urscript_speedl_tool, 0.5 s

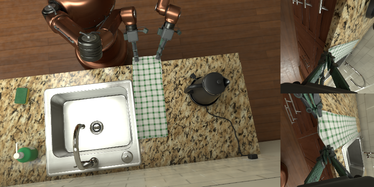R -20 1304 486, 14 70 -70, 8 -71 -70, 2. L 113 1305 501, -28 64 -72, 9 -73 -68, 2. Camera 2238, 0 98 20, 100 0 0

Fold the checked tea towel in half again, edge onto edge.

speedl(in_tool([0.012, 0.133, -0.130, 0.33, 0.17, 0.06]), a=5) # right
rq_move(254) # right
speedl(in_tool([-0.044, 0.135, -0.119, 0.23, 0.04, -0.08]), a=5) # left
rq_move(255) # left
